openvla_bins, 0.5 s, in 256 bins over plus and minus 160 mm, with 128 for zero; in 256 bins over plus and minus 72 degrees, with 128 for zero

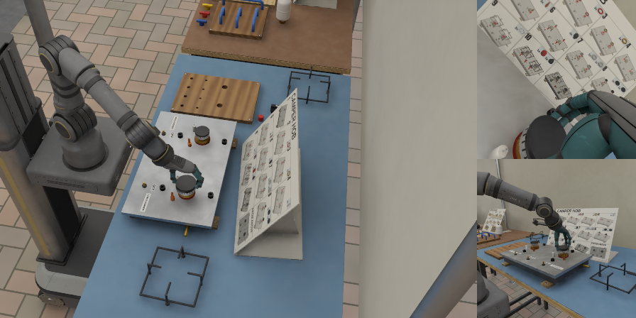R -150 65 1440, -2 66 75, 99 14 -10, 53, tips 13 7 105, 20 73 106, 6 73 105. Base. Camera 1229, 3 -65 -76

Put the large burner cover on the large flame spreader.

128 130 131 128 128 128 122 128 128 128 128 128 128 128 128 128 128 128 128
